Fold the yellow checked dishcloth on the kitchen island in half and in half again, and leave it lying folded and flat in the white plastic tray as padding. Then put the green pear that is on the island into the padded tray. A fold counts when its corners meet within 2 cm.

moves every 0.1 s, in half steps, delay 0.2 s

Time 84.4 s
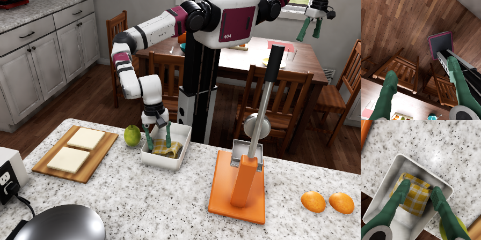C536 R491659428519596482402517488044e454591490 L647594547500600500415500447100e653525605

R514540497
R514532497500500500500
R512524497
R510518498
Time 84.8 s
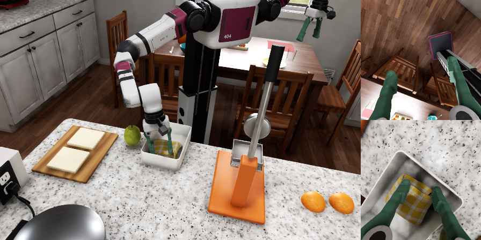C536 R493667428520596482403517485044e457600490 L647594547500600500415500447100e653525605

R508514498
R502510500
R500506500
hold
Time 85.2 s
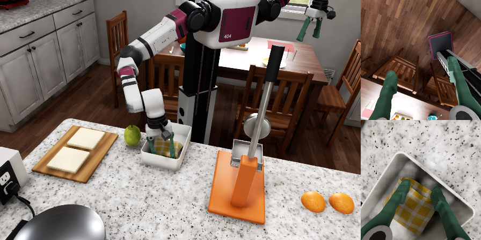C536 R495670427520596482403517484044e459603489 L647594547500600500415500447100e653525605

hold
R500504500500500500511
hold
hold
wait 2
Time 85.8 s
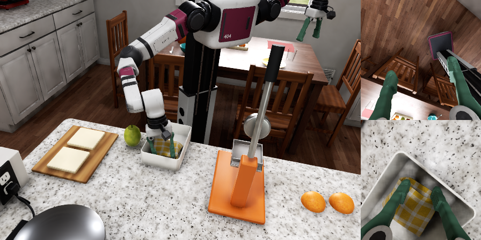C536 R495670427520596482403517484046e459603489 L647594547500600500415500447100e653525605

hold
hold
R498496499
R498484500
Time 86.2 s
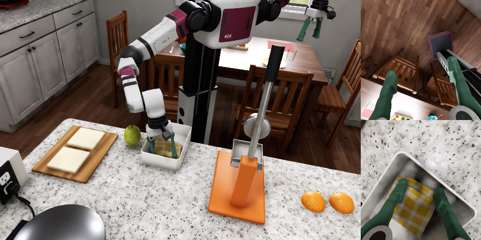C536 R495670427520596482403517484055e459603489 L647595547500600500415500447100e653525605

R496466501
R492450502
R484446510
R476450518
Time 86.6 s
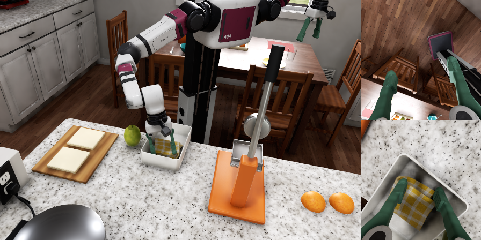C536 R494663427520596482403517484055e456597489 L647594547500600500415500447100e653525605

R466464522
R464478521
R476490512
hold
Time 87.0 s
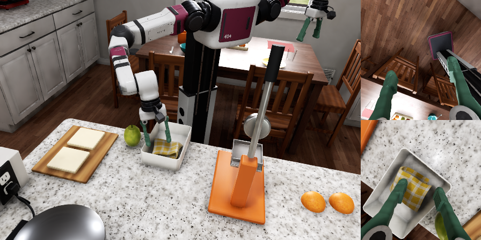C536 R487655432520596482403517485055e450582492 L647594547500600500415500447100e653525605

hold
hold
hold
hold
